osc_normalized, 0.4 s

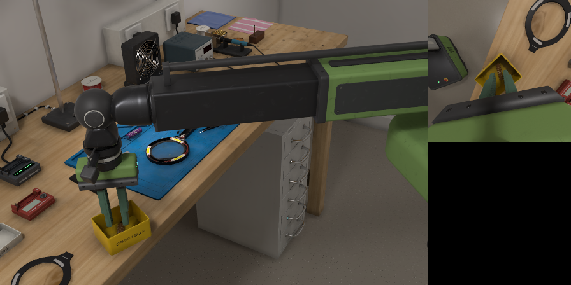R 140 783 51, 0 0 -100, 13 99 0, 21. Camera -670 744 748, 81 -17 -55, -23 -97 -4

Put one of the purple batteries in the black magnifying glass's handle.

[-0.001, 0.000, 0.069, 0.000, 0.000, 0.000, 0.61]
